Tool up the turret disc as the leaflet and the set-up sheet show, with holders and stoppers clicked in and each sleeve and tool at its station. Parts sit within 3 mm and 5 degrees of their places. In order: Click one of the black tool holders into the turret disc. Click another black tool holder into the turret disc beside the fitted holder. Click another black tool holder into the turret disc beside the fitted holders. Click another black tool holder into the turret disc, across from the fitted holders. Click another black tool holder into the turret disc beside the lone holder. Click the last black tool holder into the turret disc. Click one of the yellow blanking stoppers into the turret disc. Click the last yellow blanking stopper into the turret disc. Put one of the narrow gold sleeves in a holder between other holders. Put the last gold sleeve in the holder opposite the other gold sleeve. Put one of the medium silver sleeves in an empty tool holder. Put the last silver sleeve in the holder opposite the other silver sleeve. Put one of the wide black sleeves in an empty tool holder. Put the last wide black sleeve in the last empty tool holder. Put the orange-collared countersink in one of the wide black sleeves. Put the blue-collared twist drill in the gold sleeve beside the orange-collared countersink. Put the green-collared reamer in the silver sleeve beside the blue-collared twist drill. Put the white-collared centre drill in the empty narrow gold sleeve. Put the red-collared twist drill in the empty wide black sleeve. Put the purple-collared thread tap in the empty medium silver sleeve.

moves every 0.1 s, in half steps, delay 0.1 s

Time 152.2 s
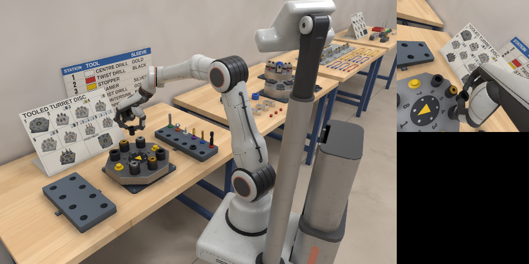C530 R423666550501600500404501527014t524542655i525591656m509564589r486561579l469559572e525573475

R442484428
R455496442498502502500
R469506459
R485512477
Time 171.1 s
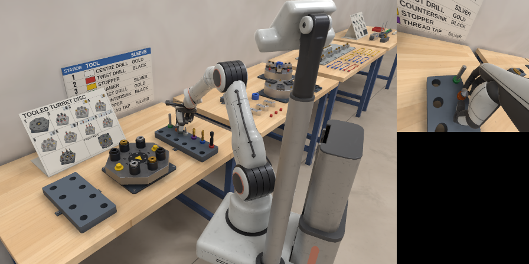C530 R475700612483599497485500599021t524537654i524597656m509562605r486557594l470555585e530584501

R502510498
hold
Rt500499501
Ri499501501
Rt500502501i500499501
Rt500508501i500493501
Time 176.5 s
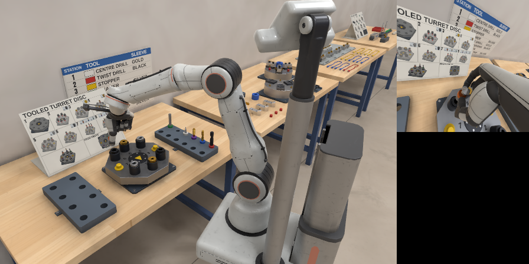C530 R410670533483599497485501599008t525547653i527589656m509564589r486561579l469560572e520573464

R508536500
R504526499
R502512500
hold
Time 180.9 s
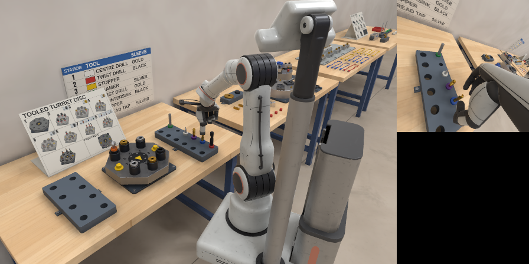C530 R509683582499600499502501600022t524536655i524597657m509562605r486557593l470556584e545568465

R502508500
R500502500
hold
hold
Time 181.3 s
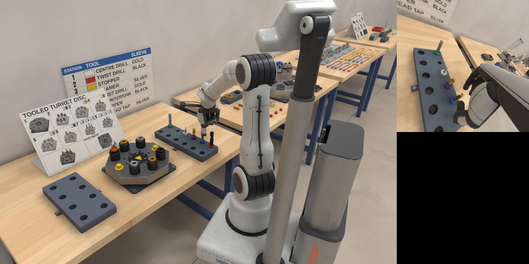C530 R509684582500600500503500600022t524536655i524597657m509562605r486557593l470556584e545568466

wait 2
R500498498
R498498498
R498500498
hold
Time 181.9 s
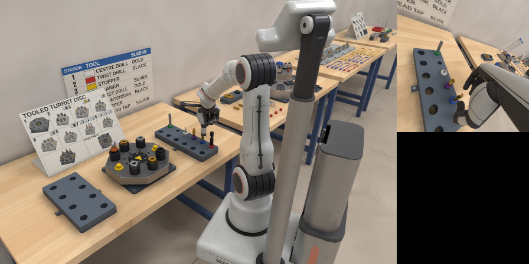C530 R509684582500600500503500600022t524536655i524597657m509562605r486557593l470556584e544568466

hold
hold
R500516498
R500536500
R500546500
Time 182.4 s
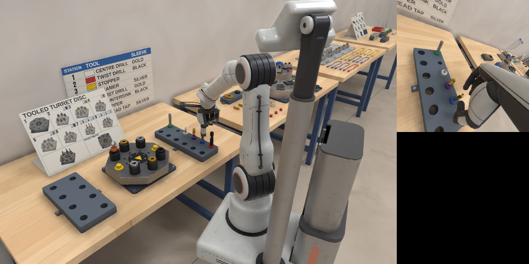C530 R509687582500600500503500600022t524536655i524597657m509562605r486557593l470556584e544568468

R500548500
R500546498
R500542498
R500532498
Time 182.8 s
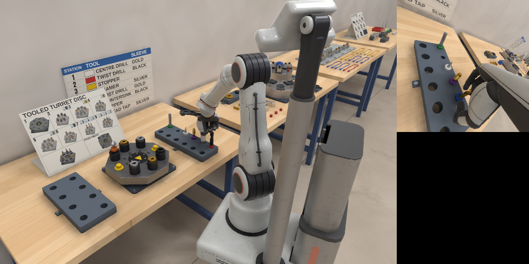C530 R509697582500600499503501600022t524536655i524597657m509562605r486557593l470556584e541570474

R500522498
R500512498
hold
Rm500500501
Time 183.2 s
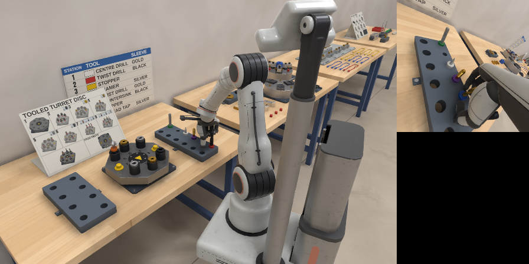C530 R509701582500600500503500600021t524536655i524596655m509562605r486557593l470556584e541570475

hold
Rt500503500i500499501
Rt501508500i501493501
Rt500505500i500496501
R501506496t501508497i501493498m500500497r500500498l500500498
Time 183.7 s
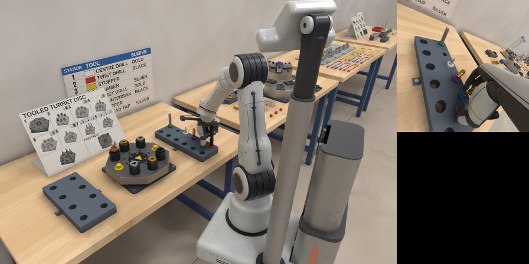C530 R508701582500600500503500600014t524541654i525592655m509562606r486557593l470556584e541570475

Rt502517493i503485494m500499495r500500496l500500496
Rt503523490i504479490r500500496
Rm500500495r500500496l501501496
Rt502522491i503479491m500500495r500500496l501501496
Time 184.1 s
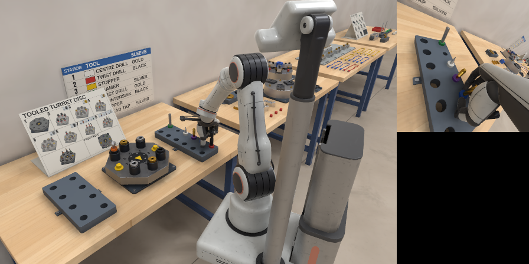C530 R509701582500600500503500600007t525546653i525589654m509561601r486557589l470556581e541570476

Rm500500495r500501496
R502494498i504478490m500500496r500501496l500501497
R502484500m500500496r500501496l500501497
R500470500m500500496r499501496l500501497
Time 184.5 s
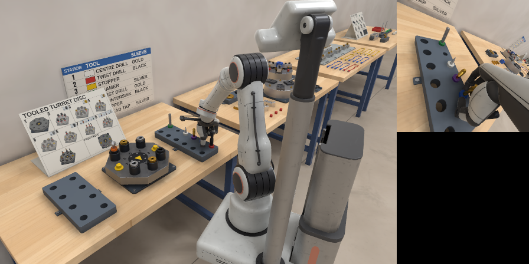C530 R509701582500600500503500600006t525547653i525589655m509561595r486557584l470557576e541570475

R500458498
R498448498m500501497r499502498l500501498
R491446496
R471450490500498500500t502520490i504479489m500502498r500502498
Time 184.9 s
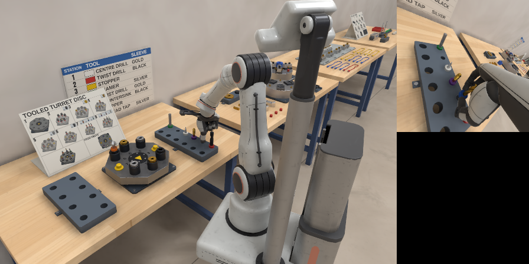C530 R508691582500600500503500600007t525547653i525589655m509562590r486559581l469559573e543568469

R449456482500496500500
R424462477500494500500
R408468470498492500500
R399472468498490500500
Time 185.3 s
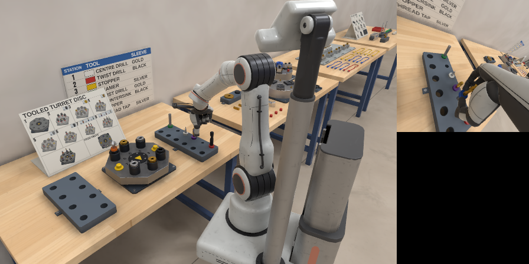C530 R495682578500600501500499600008t525547653i525589655m509563589r486560580l469559573e542568465

R397472466500490500500
R397474466500492500500
R399476466498492500500
R399476468498490502500
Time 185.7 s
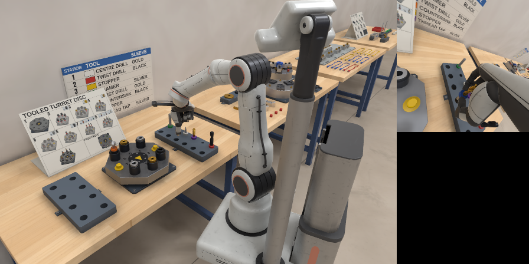C530 R473676570501600501493499600008t525547653i525589655m509563589r486560580l469559573e538568465

R399476468498490502500
R399476468498490502500
R399474468498490502500
R401474467498492502500
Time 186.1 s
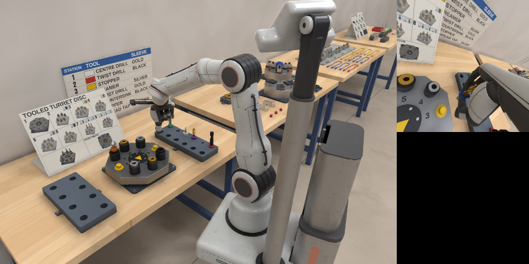C530 R450671563501600500486500599008t525547653i525589655m509563589r486560580l469559573e531570468

R401474467498492502500
R401476467500492502500
R410480472500492502500
R425490475500492502500
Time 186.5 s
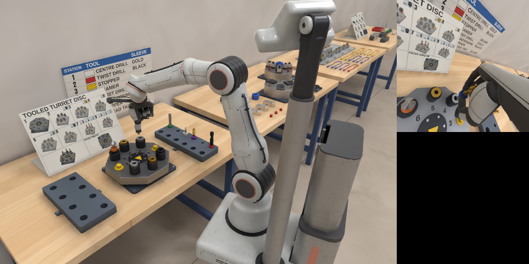C530 R428666556501600500481500598008t525547653i525589655m509563589r486560580l469559573e521573470

R443500481498494502500
R465508489498496502500
R487510497
R498506498
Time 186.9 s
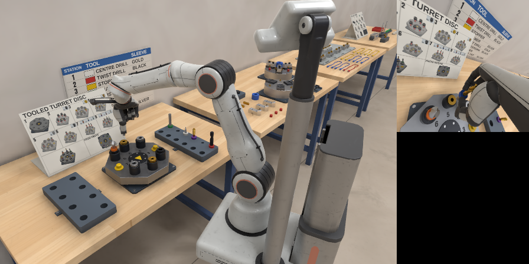C530 R417667552501600500477501597008t525547653i525589655m509563589r486560580l469559573e515576471

Rt502519491m500501500r500501499
hold
hold
hold
hold
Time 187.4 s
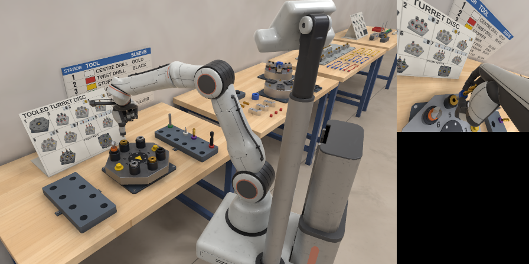C530 R417668552500600500477500597008t524547653i525589655m509564589r486561579l469559572e516576471

hold
R504498499
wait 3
R500516500
R500534498
